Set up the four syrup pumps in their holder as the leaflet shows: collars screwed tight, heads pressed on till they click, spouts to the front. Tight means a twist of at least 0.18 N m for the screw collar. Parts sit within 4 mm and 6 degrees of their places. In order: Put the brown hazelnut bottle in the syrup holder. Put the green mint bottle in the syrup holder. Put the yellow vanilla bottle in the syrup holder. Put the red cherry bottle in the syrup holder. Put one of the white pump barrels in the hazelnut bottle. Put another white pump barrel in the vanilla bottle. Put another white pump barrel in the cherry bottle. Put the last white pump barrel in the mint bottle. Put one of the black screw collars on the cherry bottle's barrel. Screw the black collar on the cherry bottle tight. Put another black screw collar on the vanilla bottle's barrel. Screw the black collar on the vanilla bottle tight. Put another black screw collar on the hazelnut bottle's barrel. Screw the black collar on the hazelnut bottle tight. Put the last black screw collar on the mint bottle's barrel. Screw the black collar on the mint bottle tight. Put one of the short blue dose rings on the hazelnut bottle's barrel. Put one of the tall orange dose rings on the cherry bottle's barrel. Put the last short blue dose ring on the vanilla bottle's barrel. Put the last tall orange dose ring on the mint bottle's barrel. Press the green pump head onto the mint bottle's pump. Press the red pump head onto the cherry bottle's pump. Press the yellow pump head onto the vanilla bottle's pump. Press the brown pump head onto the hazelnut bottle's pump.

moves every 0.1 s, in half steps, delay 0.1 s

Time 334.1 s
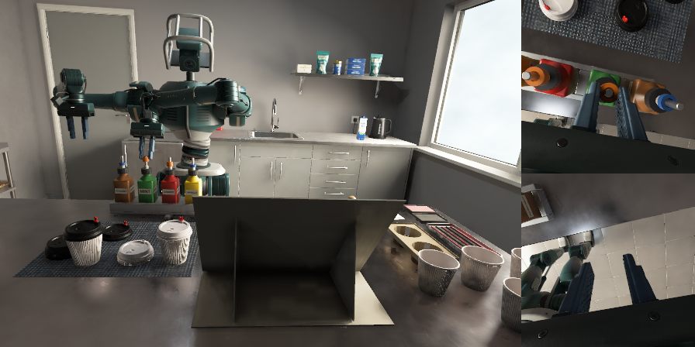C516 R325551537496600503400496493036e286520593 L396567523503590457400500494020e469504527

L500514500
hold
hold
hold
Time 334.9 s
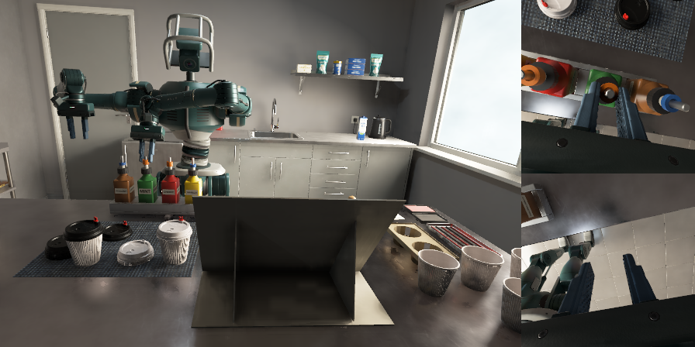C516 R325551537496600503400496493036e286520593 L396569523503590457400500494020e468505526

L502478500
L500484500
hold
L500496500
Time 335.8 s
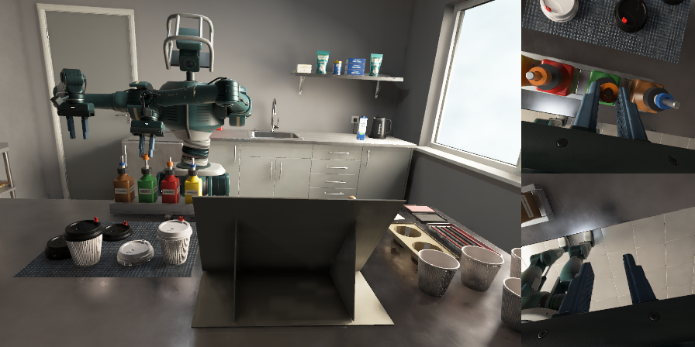C516 R325551537496600503400496493036e286520593 L396565523503590457400500494020e469503527

L500526500e496508499
L500522500e498510498
L500516500e498510498
Le498502500
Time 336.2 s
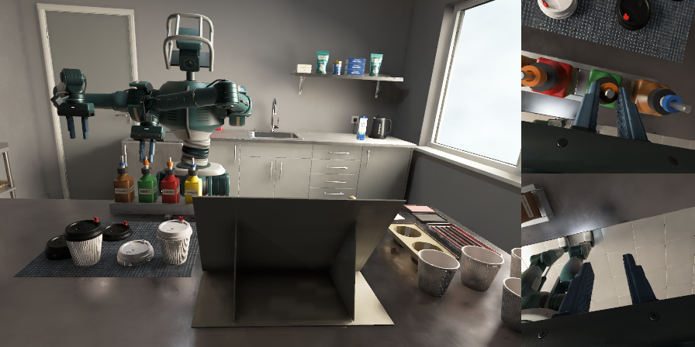C516 R325551537496600503400496493036e286520593 L396570522503590457400500494020e469505526

hold
hold
hold
L500500500500500500518
hold
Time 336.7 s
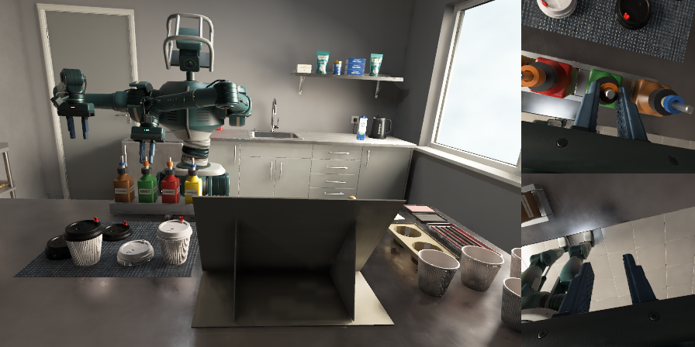C516 R325551537496600503400496493036e286520593 L396570522503590457400500494020e468505527

hold
hold
L499496504
L499484508
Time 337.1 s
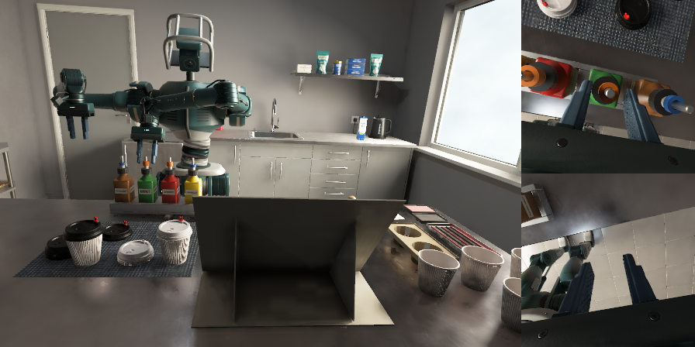C516 R325551537496600503400496493036e286520593 L396570523503590457400500494038e468505527

L500466514502500500516
L501444518
L511430519502500500500
L527430516504500499500
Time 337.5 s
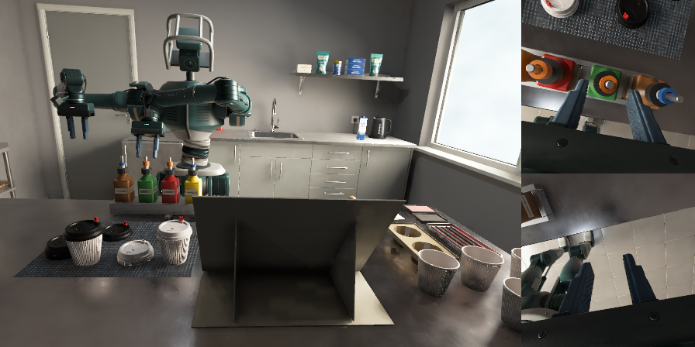C516 R325551537496600503400496493036e286520593 L396564525503590457400500494051e469502527

L552444511508500499500
L578466507510500501500
L600484504510498501500e602496505
L609496502510498501500e613502512
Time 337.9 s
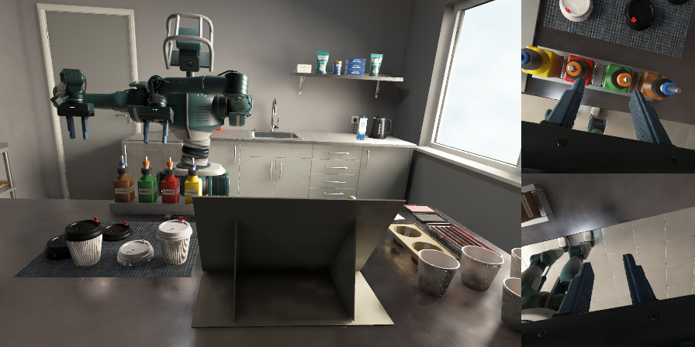C516 R325551537496600503400496493036e286520593 L406552528503592461400500494054e479497528

L613500502508498499500
L616502503508500499500
L616504505510500501500
L616504505510498501500
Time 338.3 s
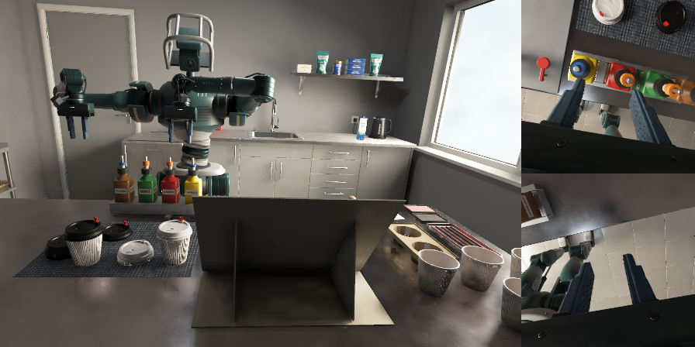C516 R325551537496600503400496493036e286520593 L426551528503594466400500493054e504499532

L616504503510498499500
L614502504510500499500
L616502503510500501500
L616502503510498501500
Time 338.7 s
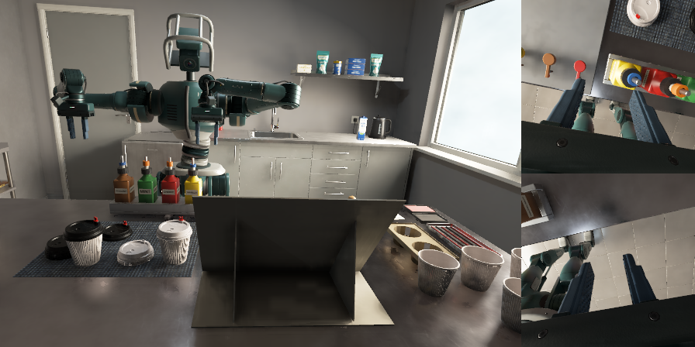C516 R325551537496600503400496493036e286520593 L453551530502596474400500493054e528505545

L616502503510498499500e583522601
L614506504510500499500e570522603
L608516504510500499500e559526600
L602532503508498499500e544526593
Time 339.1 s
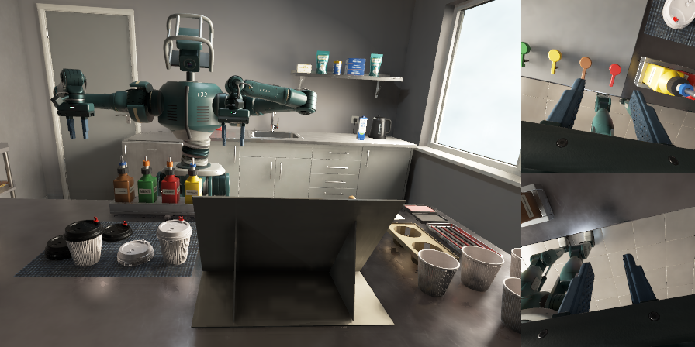C516 R325551537496600503400496493036e286520593 L474552530502598479400500492054e546510566

L593552503508498499500
L585570502510498501500
L579580503510500501500
L577584503508500499500
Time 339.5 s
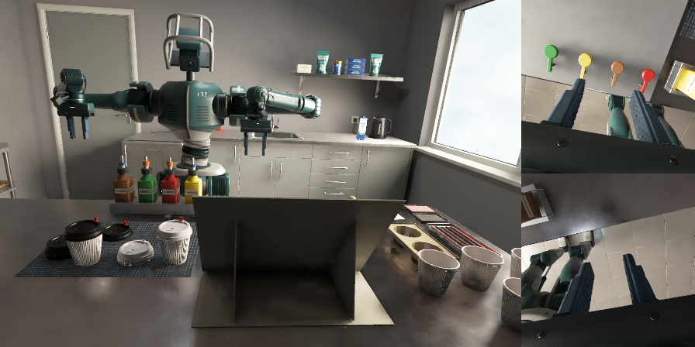C516 R325551537496600503400496493036e286520593 L496561531501599487400500492054e553516584

L575584503508500499500
L575586503508498499500
L573584503508498501500
L571578502508498501500
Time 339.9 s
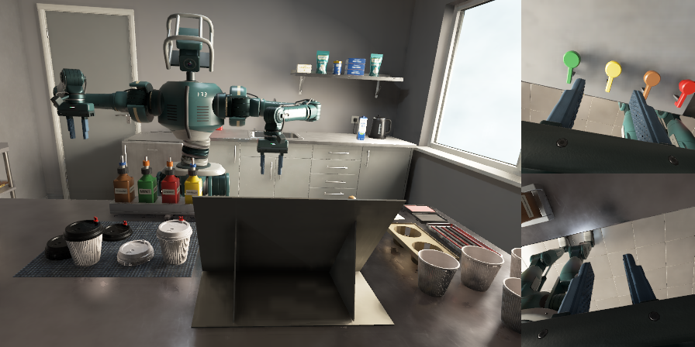C516 R325551537496600503400496493036e286520593 L512579532501600493400501492054e555520594

L561564501506500499500
L547548501504500499500
L529530502504500499500
L512512502
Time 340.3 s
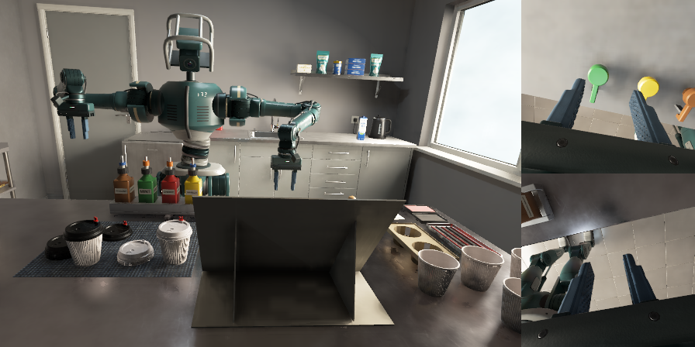C516 R325551537496600503400496493036e286520593 L525593533501600498400501491054e556521597

hold
hold
hold
L502510502
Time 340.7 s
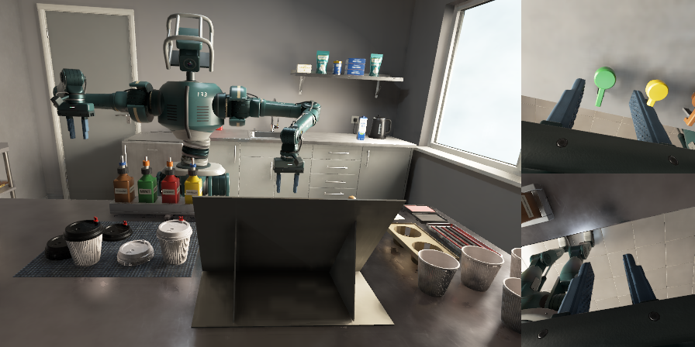C516 R325551537496600503400496493036e286520593 L526594533501600500400501491054e556521596

L503524504498502500500
L503540506498504500500
L503548504500504500500
L503552504
